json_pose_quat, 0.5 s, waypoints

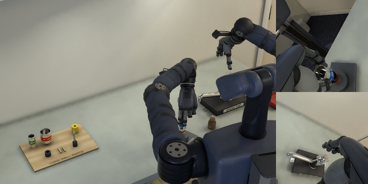R 640 -160 1171, 0 0 -100, 100 0 0, 96, tips 15 -12 123, 21 106 124, 4 106 125, -13 107 122, -28 104 102. L 537 46 971, -2 1 -100, 96 -29 -2, 28, tips 16 -24 124, 24 -67 125, 7 -67 125, -10 -42 56, -22 -42 51. Camera -918 562 2101, 82 -19 -54, -23 -97 -1
{"right": {"position": [0.640, -0.160, 1.171], "rotation": [0.000, -0.707, -0.707, 0.000], "gripper": 0.096, "thumb": [0.015, -0.012, 0.123], "index": [0.021, 0.106, 0.124], "middle": [0.004, 0.106, 0.125], "ring": [-0.013, 0.107, 0.122], "little": [-0.028, 0.104, 0.102]}, "left": {"position": [0.537, 0.046, 0.971], "rotation": [0.010, -0.803, -0.595, 0.007], "gripper": 0.028, "thumb": [0.016, -0.024, 0.124], "index": [0.024, -0.067, 0.125], "middle": [0.007, -0.067, 0.125], "ring": [-0.010, -0.042, 0.056], "little": [-0.022, -0.042, 0.051]}}

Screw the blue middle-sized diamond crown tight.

{"left": {"position": [0.536, 0.046, 0.972], "rotation": [0.011, -0.760, -0.649, 0.000], "gripper": 0.033, "thumb": [0.016, -0.021, 0.124], "index": [0.024, -0.069, 0.125], "middle": [0.007, -0.070, 0.125], "ring": [-0.011, -0.042, 0.056], "little": [-0.021, -0.042, 0.051]}}
